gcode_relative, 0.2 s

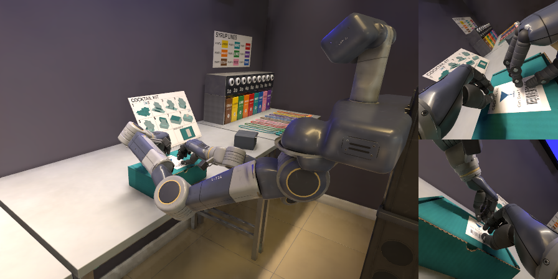R 578 94 977, 71 2 -71, 71 1 71, 5, tips 15 37 124, 21 57 125, 4 57 125, -12 58 121, -27 60 109. L 665 102 979, 18 -43 -88, -32 82 -47, 3, tips 15 -38 124, 21 -57 125, 4 -57 126, -12 -57 121, -27 -59 109. Base. Camera -102 743 1368, 61 -73 -31, -75 -66 4

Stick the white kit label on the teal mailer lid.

T1 G91 G1 X-0.5 Y-7.3 Z0.7 A0.0 B0.0 C0.0 S17.7
T2 G91 G1 X0.0 Y0.0 Z0.0 A0.0 B0.0 C0.0 S17.0
T2 M100 (thumb) 0.0 0.2 -0.9
